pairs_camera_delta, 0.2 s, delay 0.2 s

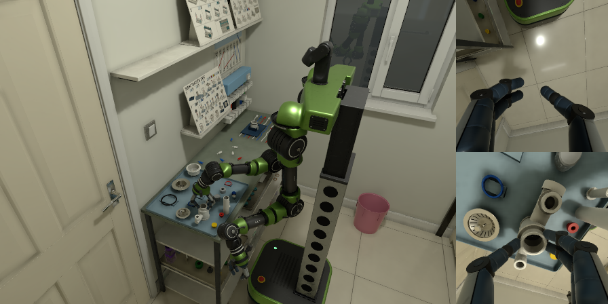R -132 282 1579, 3 83 56, 100 -6 3, 34, tips 0 -25 145, 12 26 146, -12 26 147. L 49 552 1360, 0 83 56, 68 41 -61, 26, tips 0 22 146, 12 -21 146, -12 -21 146. Base. Camera 1980, 0 -83 -56

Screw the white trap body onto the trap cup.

R: position x=+0 y=+0 z=+0 grip=-16 thumb thumb_x=+0 thumb_y=+19 thumb_z=-7 index index_x=+0 index_y=-16 index_z=-4 middle middle_x=+0 middle_y=-18 middle_z=-5 | L: position x=+0 y=+0 z=+0 rotation rx=+0.0 ry=+0.0 rz=+0.0 grip=-1 index index_x=+0 index_y=+0 index_z=+0 middle middle_x=+0 middle_y=+0 middle_z=+0 | base forward=+0 left=+0 turn_left=+0.0
